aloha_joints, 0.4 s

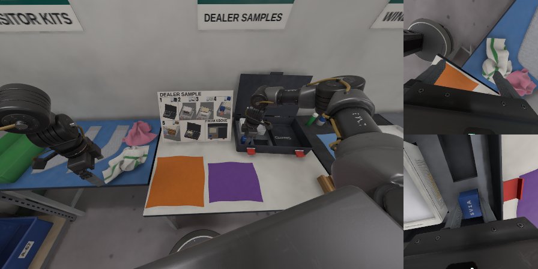R joints 88 47 -114 84 -64 1 58, 537 -423 50, 0 -1 -100, -93 36 -1, 39. L joints 111 38 -116 118 -71 8 87, 469 270 202, 0 0 -100, 99 17 0, 110. Torso joints 771. Base. Head -17 48. Camera 125 -23 665, 64 -20 -74, -29 -96 0
[1.936, 0.667, -2.025, 2.058, -1.244, 0.147, 1.521, 1.00, 1.541, 0.823, -1.998, 1.458, -1.122, 0.021, 1.012, 0.36, 0.771, 0.000, 0.000, 0.000, -0.298, 0.841]

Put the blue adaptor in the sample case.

[1.936, 0.667, -2.025, 2.059, -1.244, 0.147, 1.521, 1.00, 1.526, 0.818, -1.997, 1.454, -1.113, 0.012, 1.015, 0.27, 0.771, 0.000, 0.000, 0.000, -0.296, 0.841]
